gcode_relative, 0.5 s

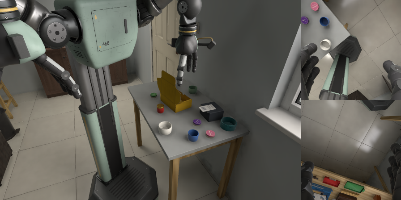R 410 -441 606, 0 0 -100, 0 100 0, 126, tips 0 -75 145, 23 74 147, 0 74 147, -23 74 147. L 448 55 498, 0 1 -100, 28 -96 0, 113, tips 0 67 145, 23 -64 147, 0 -64 147, -23 -64 147. Base. Camera 770 -519 788, -56 64 -53, 77 64 -3

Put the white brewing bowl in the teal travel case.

T1 G91 G1 X0.4 Y0.0 Z-0.1
T2 G91 G1 X-50.2 Y38.3 Z-94.0 A0.1 B-0.1 C20.3 S91.7
T2 M100 (thumb) 0.0 -5.4 1.8
T2 M100 (index) 0.0 5.5 0.6
T2 M100 (middle) 0.0 5.5 0.6
T2 M100 (ring) 0.0 5.5 0.6
